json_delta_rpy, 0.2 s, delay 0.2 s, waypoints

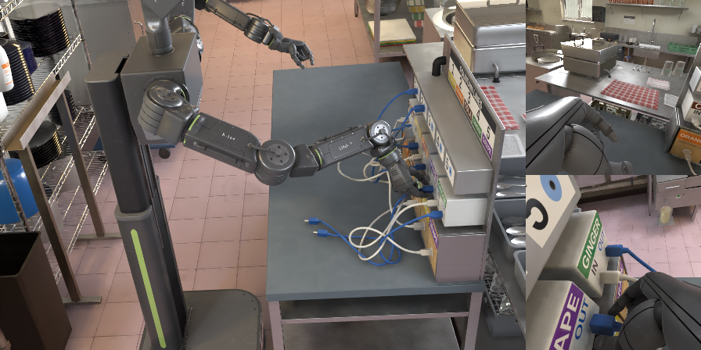R 737 -199 198, 74 22 -63, -11 -88 -45, 14, tips 12 21 104, 13 58 105, 6 37 56, -8 35 49, -18 34 45. L 446 365 332, 45 -54 -71, -76 -65 1, 15, tips 13 -20 104, 13 -59 105, 5 -36 63, -8 -34 55, -18 -33 50. Base. Camera 428 -1563 1178, -7 83 -55, 100 3 -9

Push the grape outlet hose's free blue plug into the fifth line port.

{"right": {"position": {"x": -17.5, "y": -5.6, "z": 11.5}, "grip": 0.19, "thumb": {"thumb_x": 0.1, "thumb_y": -0.3, "thumb_z": -0.3}, "index": {"index_x": -1.0, "index_y": 0.0, "index_z": 0.0}, "middle": {"middle_x": 0.0, "middle_y": 0.0, "middle_z": 6.1}, "ring": {"ring_x": 0.0, "ring_y": -0.9, "ring_z": 5.7}, "little": {"little_x": -0.1, "little_y": -0.5, "little_z": 2.3}}, "left": {"position": {"x": -0.3, "y": -0.7, "z": 0.1}, "rotation": {"roll": 0.0, "pitch": 0.2, "yaw": 0.2}, "grip": 0.19, "thumb": {"thumb_x": 0.7, "thumb_y": 0.0, "thumb_z": 0.0}, "index": {"index_x": -0.1, "index_y": 0.0, "index_z": 0.0}, "middle": {"middle_x": -0.1, "middle_y": 0.0, "middle_z": 0.1}, "ring": {"ring_x": 0.0, "ring_y": 0.0, "ring_z": 0.1}, "little": {"little_x": 0.2, "little_y": 0.0, "little_z": -0.1}}, "base": {"forward": 0.0, "left": 0.9, "turn_left": 0.0}}
